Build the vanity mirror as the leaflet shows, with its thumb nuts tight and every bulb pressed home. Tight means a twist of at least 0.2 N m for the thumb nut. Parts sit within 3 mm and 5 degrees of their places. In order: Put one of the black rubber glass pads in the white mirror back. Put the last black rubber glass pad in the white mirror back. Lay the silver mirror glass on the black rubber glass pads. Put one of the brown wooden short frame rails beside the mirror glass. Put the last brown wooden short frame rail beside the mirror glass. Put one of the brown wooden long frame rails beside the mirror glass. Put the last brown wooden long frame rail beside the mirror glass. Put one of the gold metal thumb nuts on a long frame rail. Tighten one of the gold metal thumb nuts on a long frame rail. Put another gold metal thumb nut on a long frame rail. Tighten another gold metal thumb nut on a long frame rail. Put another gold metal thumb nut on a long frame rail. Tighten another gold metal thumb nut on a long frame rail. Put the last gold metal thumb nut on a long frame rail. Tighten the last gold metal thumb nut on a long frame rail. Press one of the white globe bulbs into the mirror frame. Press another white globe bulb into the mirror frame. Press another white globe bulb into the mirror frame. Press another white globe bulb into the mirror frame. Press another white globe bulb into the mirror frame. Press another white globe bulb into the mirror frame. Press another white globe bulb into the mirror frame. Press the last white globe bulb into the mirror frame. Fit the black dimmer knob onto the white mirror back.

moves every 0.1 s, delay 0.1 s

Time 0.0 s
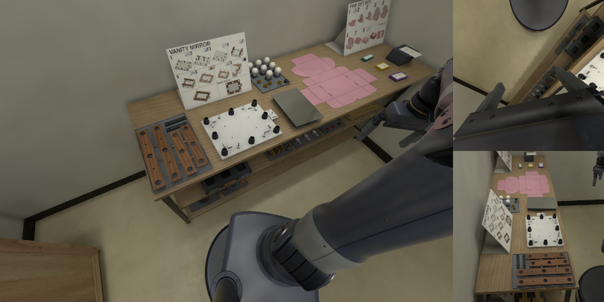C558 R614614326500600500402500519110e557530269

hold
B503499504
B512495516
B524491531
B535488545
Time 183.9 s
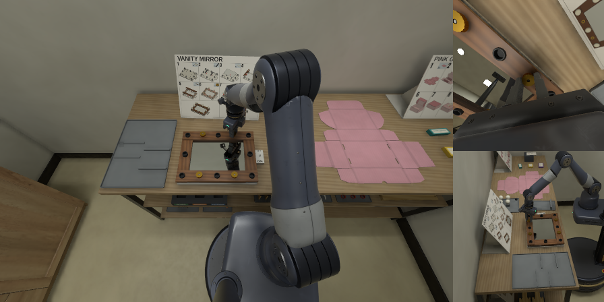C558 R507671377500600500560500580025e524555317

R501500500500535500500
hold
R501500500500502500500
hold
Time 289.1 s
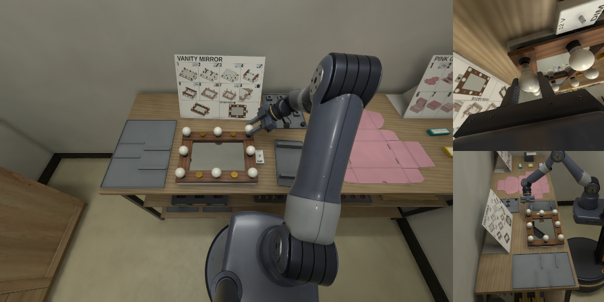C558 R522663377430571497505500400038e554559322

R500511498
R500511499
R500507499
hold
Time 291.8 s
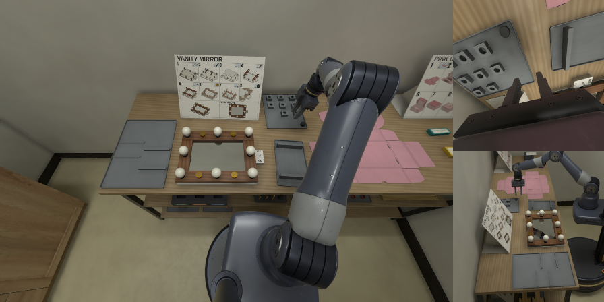C558 R581657396482598500497499400034e566564323

R546524513500501486500
R528532508500500491500
R512531503
R502521500501500498500
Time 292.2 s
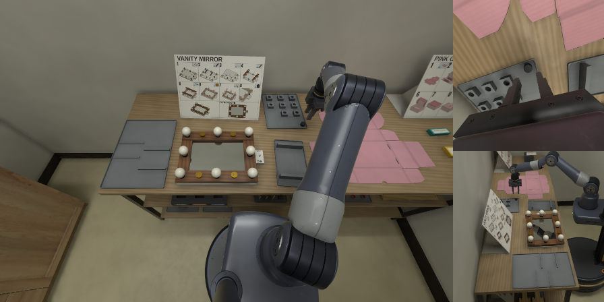C558 R598667401499600499496499400034e571575328

R500510499
hold
hold
hold
R499507499
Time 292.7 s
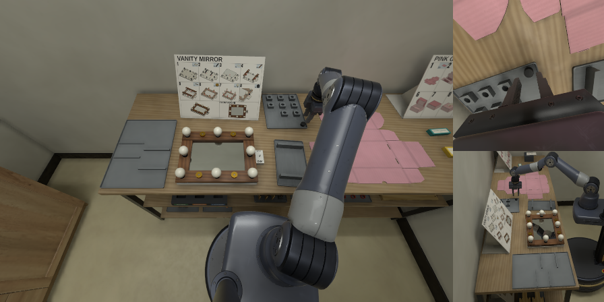C558 R598671401500600500496500400034e571577329

R499514499
R499516499
R499514499
R500512499
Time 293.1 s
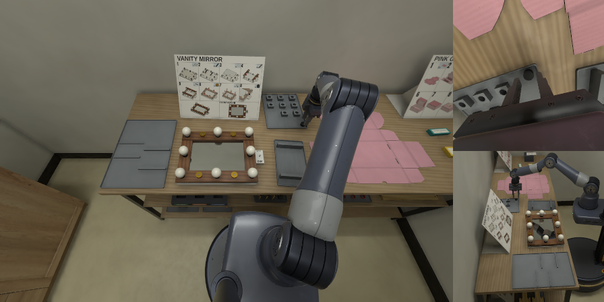C558 R598676401500600500496500400034e571579331

R500510499
hold
hold
R500499500500500501466
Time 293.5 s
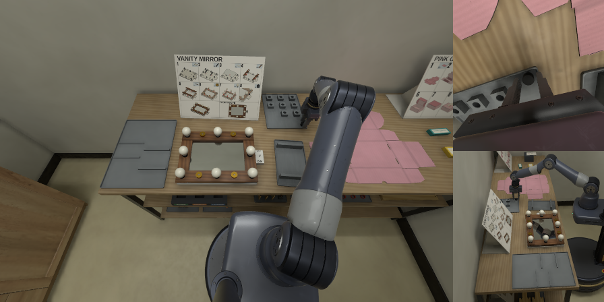C558 R598681401500600500496500400034e572581331

hold
hold
hold
hold
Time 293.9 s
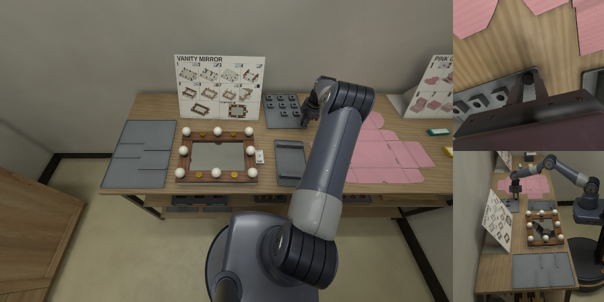C558 R598681402499600500496500400023e572582332

hold
R499489497
R495478494
R484470485
R472470475
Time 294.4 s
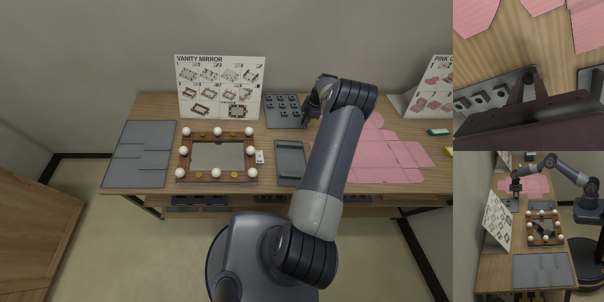C558 R597676400499600500496500400023e571578330

R461480467500499500500
R454493461
R452499460499499500500
R452499461
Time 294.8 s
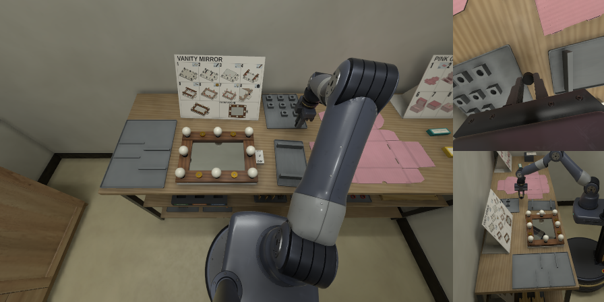C558 R582668387500600501497501400023e562560321

R452499462499499501500
R451498461500499501500
R450497460500499501500
R450497459
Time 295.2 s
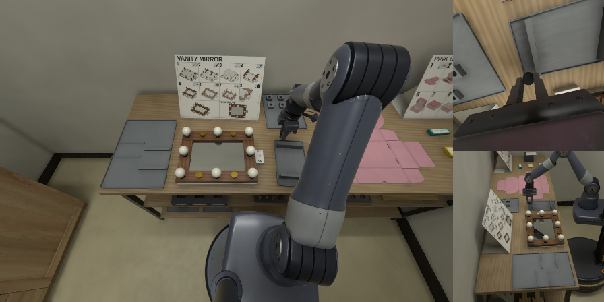C558 R560668370500600500498500400023e551549311

R453499461500499501500
R459502466500498501500
R470506475
R483510485
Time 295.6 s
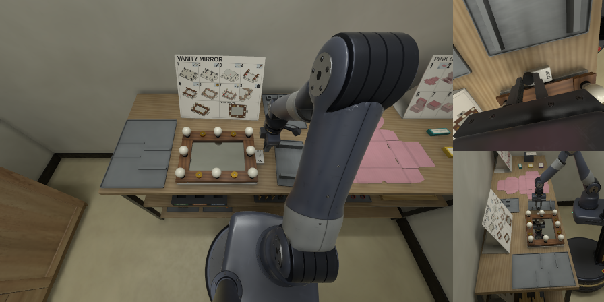C558 R540668354499600501500501400023e541541302

R494507494
R499502498
hold
hold
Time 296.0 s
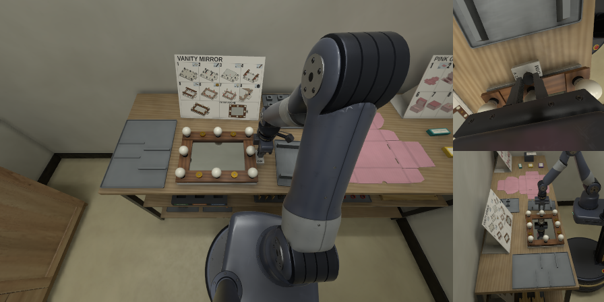C558 R535670350499600500500500400023e539542302

hold
R501500500
hold
R501500500
hold
R500500500
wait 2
R502503500
R503507501500500499500
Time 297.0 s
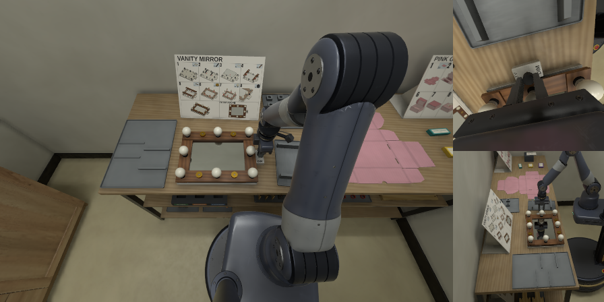C558 R535671350499600500500500400023e539542303

R502508501
R501508500
R500509500
R500510500
